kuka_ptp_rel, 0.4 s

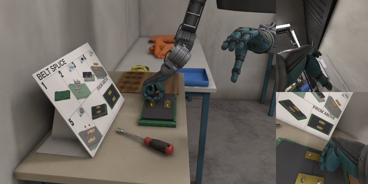R joints 14 7 -45 92 -22 -96 98, 479 -89 21, 7 7 -100, 57 -82 -2, 0, tips 17 35 106, 19 56 108, 7 45 63, -10 43 56. L joints -9 45 -14 130 -44 -52 78, 539 324 299, 79 22 -57, -55 -15 -82, 96, tips 15 12 123, 21 -106 124, 4 -106 125, -13 -107 122. Torso joints 551. Base. Camera 1045 698 479, -49 -78 -39, -84 54 -2

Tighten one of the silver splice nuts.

R: PTP_REL {A1 -0.06, A2 1.94, A3 -0.86, A4 1.85, A5 1.11, A6 2.35, A7 -3.16}
R: GRIP(0.0)
R: SET_thumb({thumb_x -1.6, thumb_y -7.2, thumb_z 3.3})
R: SET_index({index_x -1.3, index_y 6.8, index_z 3.7})
L: PTP_REL {A1 0.07, A2 -0.04, A3 -0.05, A4 -0.03, A5 -0.01, A6 -0.01, A7 -0.02}
